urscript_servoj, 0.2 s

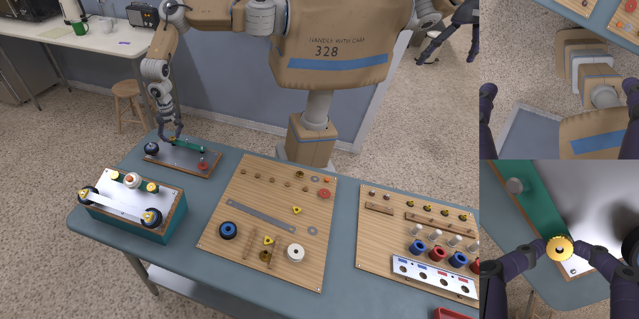R joints 89 116 -128 93 -51 -1 124, 47 -636 935, 0 1 -100, 54 -84 -1, 24, tips 0 -20 146, 0 21 146. L joints 148 27 -102 114 -84 53 -96, 282 200 1341, 0 0 -100, 0 -100 0, 126, tips 0 75 146, 0 -74 147. Torso joints 669. Base. Camera 915 -449 1653, -70 8 -71, 11 99 0
servoj([1.5525, 2.0179, -2.2316, 1.6241, -0.8964, -0.0225, 2.1648]) # right
rq_move(206) # right
set_thumb([0.000, -0.020, 0.146]) # right
set_index([0.000, 0.021, 0.146]) # right
servoj([2.5790, 0.4776, -1.7825, 1.9910, -1.4660, 0.9187, -1.6754]) # left
rq_move(0) # left
set_thumb([0.000, 0.075, 0.146]) # left
set_index([0.000, -0.074, 0.147]) # left
set_torso([0.669])
set_base([0.000, 0.000, 0.0000])

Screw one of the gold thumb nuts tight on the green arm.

servoj([1.6132, 2.0362, -2.2445, 1.6129, -0.9385, -0.0389, 2.4795]) # right
rq_move(235) # right
set_thumb([0.000, -0.014, 0.144]) # right
set_index([0.000, 0.012, 0.143]) # right
